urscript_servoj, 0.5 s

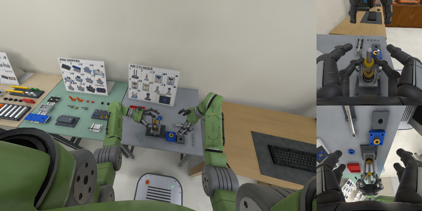R joints -1 -27 76 60 154 137 -43, 456 -87 181, 0 41 -91, -100 0 0, 120, tips 18 -68 147, 18 68 147, -18 68 147, -18 -68 146. L joints 17 -17 62 39 115 -131 35, 458 80 165, 0 -94 -35, -100 0 0, 74, tips 18 45 147, 18 -45 147, -18 -19 147, -18 18 148. Torso joints 809. Base. Camera 105 11 826, 58 8 -81, 14 -99 0
servoj([-0.0206, -0.4697, 1.3290, 1.0535, 2.6799, 2.3886, -0.7421]) # right
rq_move(12) # right
set_thumb([0.018, -0.068, 0.147]) # right
set_index([0.018, 0.068, 0.147]) # right
set_middle([-0.018, 0.068, 0.147]) # right
set_ring([-0.018, -0.068, 0.146]) # right
servoj([0.3043, -0.3032, 1.0871, 0.6806, 2.0047, -2.2799, 0.6169]) # left
rq_move(105) # left
set_thumb([0.018, 0.045, 0.147]) # left
set_index([0.018, -0.045, 0.147]) # left
set_middle([-0.018, -0.019, 0.147]) # left
set_ring([-0.018, 0.018, 0.148]) # left
set_torso([0.809])
set_base([0.000, 0.000, 0.0000])

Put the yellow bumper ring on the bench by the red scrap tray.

rq_move(13) # right
set_index([0.018, 0.068, 0.146]) # right
set_middle([-0.018, 0.068, 0.146]) # right
servoj([0.3048, -0.3774, 1.2432, 0.7084, 2.0879, -2.3585, 0.7756]) # left
set_thumb([0.018, 0.046, 0.147]) # left
set_middle([-0.018, -0.009, 0.144]) # left
set_ring([-0.018, 0.009, 0.145]) # left
set_base([0.000, 0.000, 0.0002])
